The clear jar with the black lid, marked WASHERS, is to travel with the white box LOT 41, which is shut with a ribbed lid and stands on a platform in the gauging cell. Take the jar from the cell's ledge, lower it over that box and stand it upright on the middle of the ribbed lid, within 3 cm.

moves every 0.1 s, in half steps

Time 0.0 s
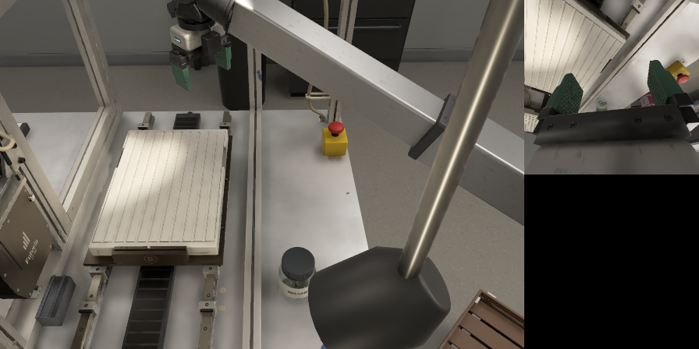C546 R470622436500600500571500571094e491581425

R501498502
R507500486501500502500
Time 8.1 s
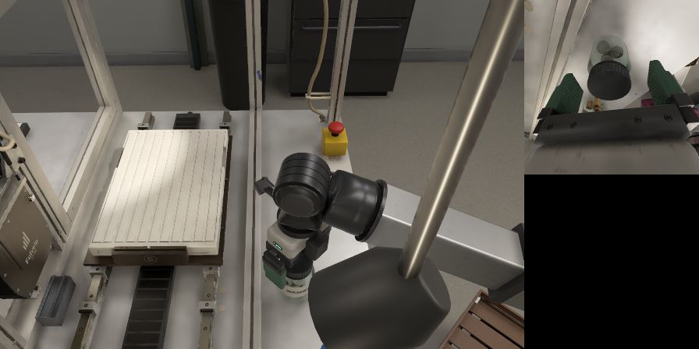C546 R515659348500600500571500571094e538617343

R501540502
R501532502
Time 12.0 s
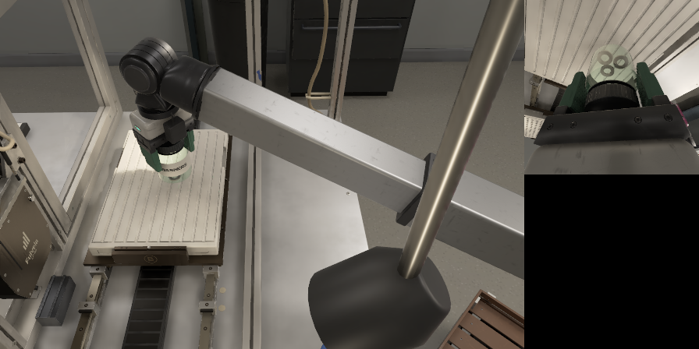C546 R455640396500600500571500571065e478598388

R472534527
R487534512
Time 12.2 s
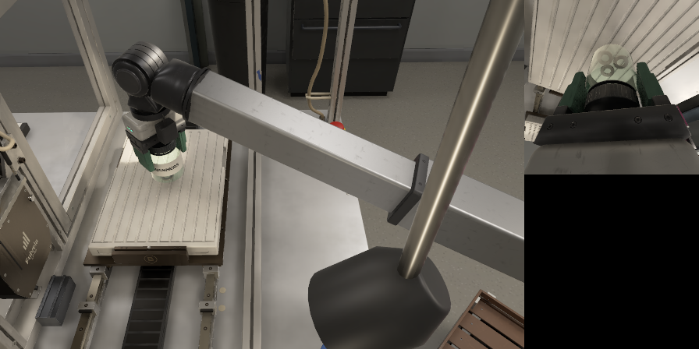C546 R451645399500600500571500571065e474602390

R498528505
R501518502
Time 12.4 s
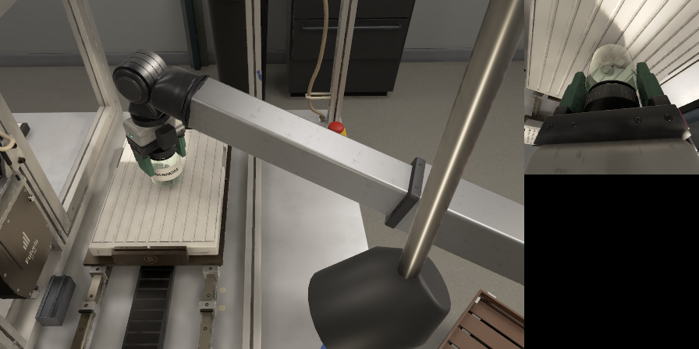C546 R451648399500600500571500571065e474605391

R503506501
hold
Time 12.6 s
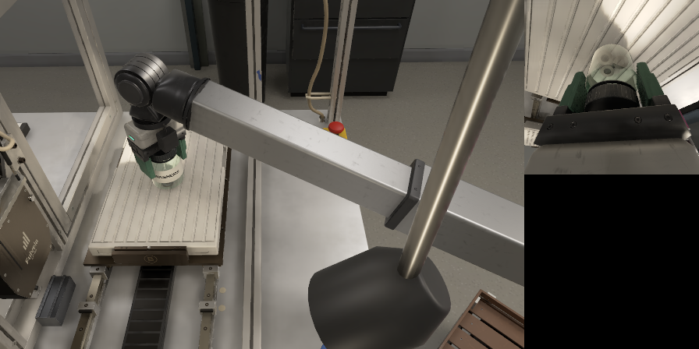C546 R451649399500600500571500571065e474606391

R501500502
hold
R501500502500500500529
hold
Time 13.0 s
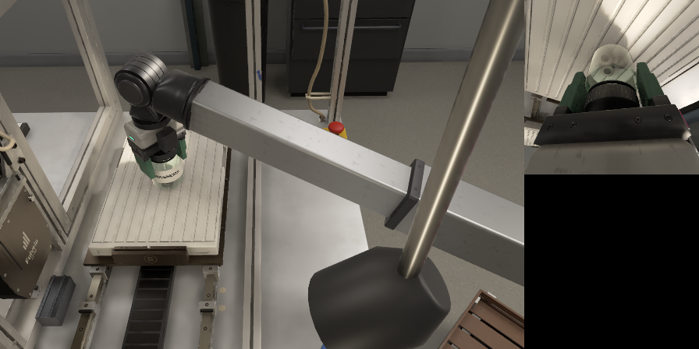C546 R451649399500600500571500571065e474606391

hold
hold
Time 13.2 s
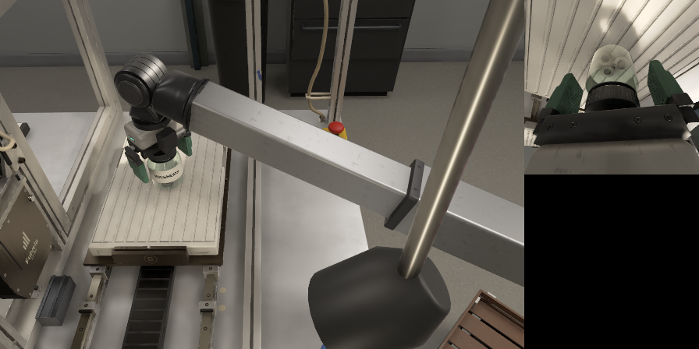C546 R451649399500600500571500571094e474606391

hold
hold
R503494501
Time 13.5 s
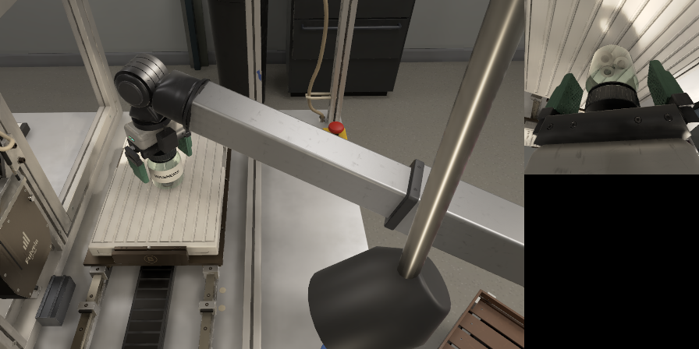C546 R451649399500600500571500571094e474606391

R503476501
R503454501
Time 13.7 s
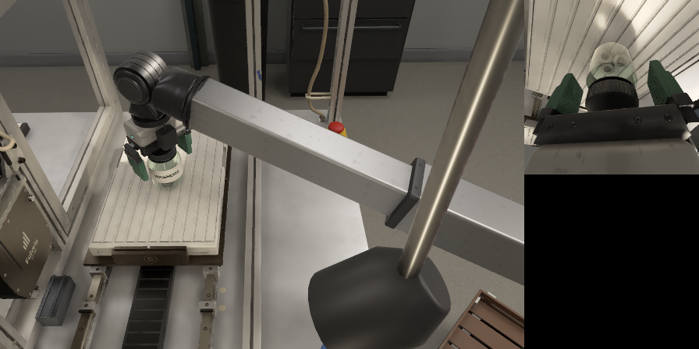C546 R451646399500600500571500571094e474605391

R506432498
R513418495
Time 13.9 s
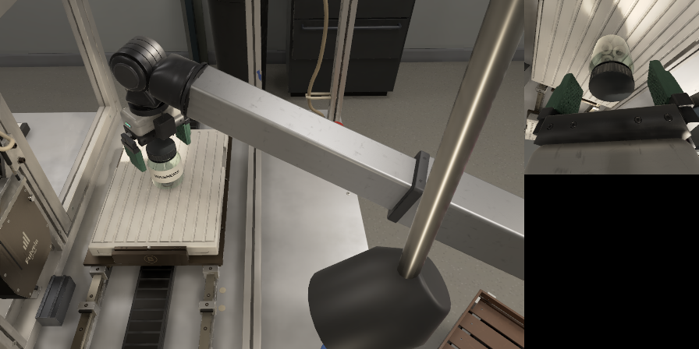C546 R451641399500600500571500571094e474599390

R523412493
R529418490
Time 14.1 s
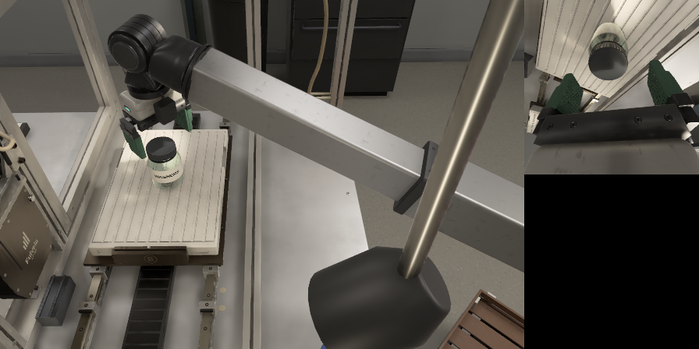C546 R454630398500600500571500571094e476590390

R534432488
R537450489
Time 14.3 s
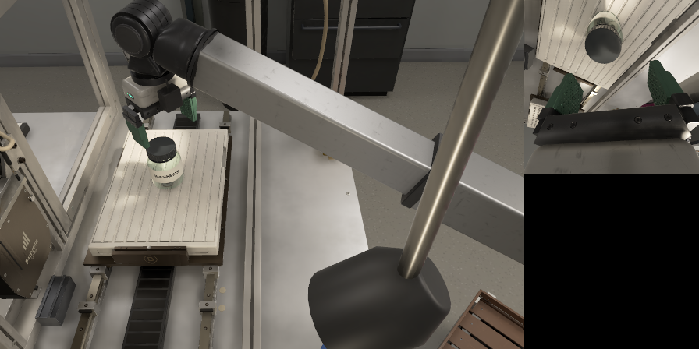C546 R458624396500600500571500571094e479584388

R526472494
hold
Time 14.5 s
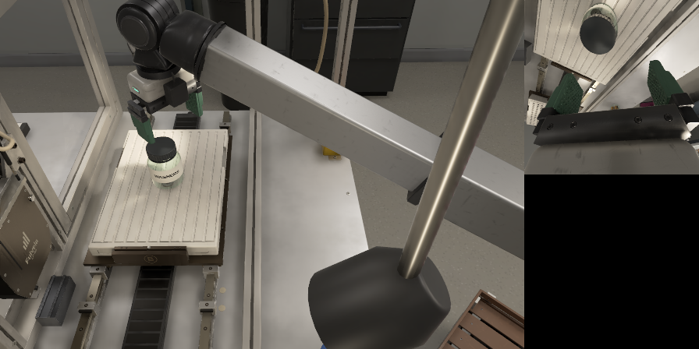C546 R460621396500600500571500571094e482581387

hold
hold
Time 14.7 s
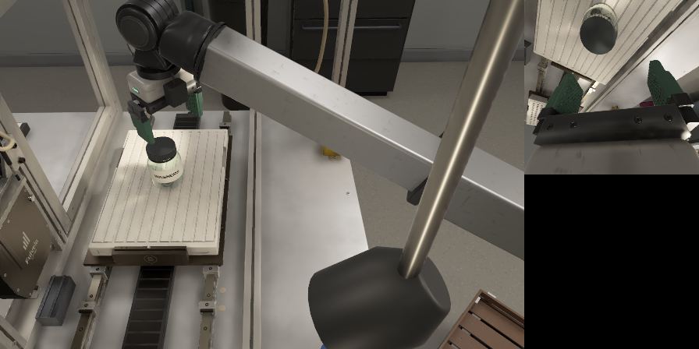C546 R460621396500600500571500571094e482581387

hold
hold
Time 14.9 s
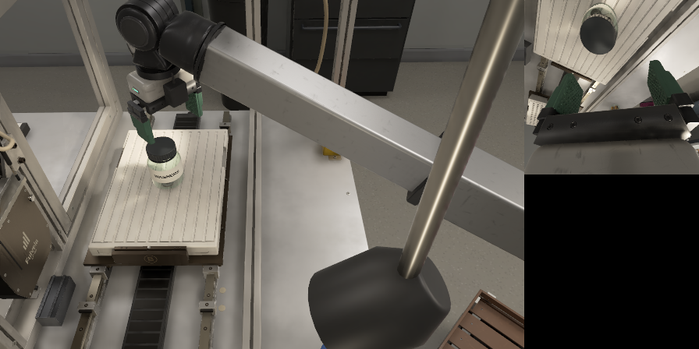C546 R460621396500600500571500571094e482581387

hold
hold
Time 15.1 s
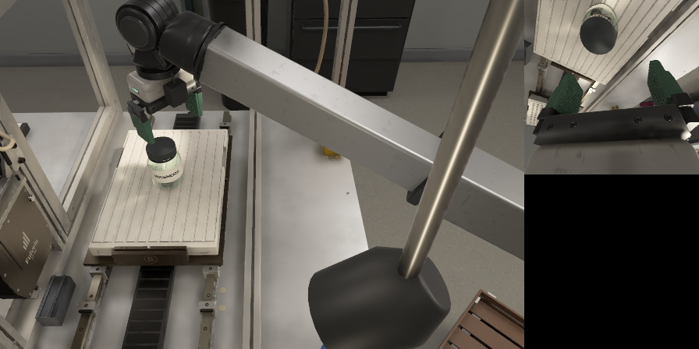C546 R460621396500600500571500571094e482581387

hold
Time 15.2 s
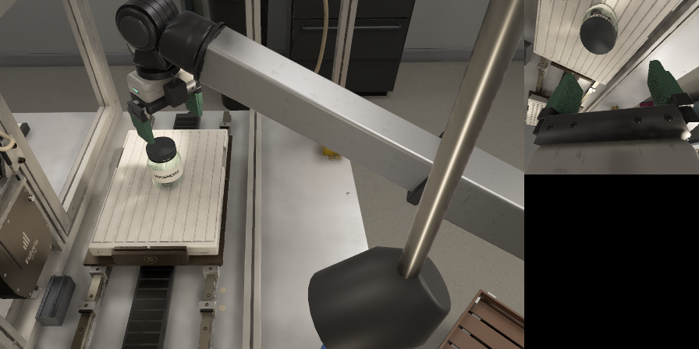C546 R460621396500600500571500571094e482581387

hold
hold
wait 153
done
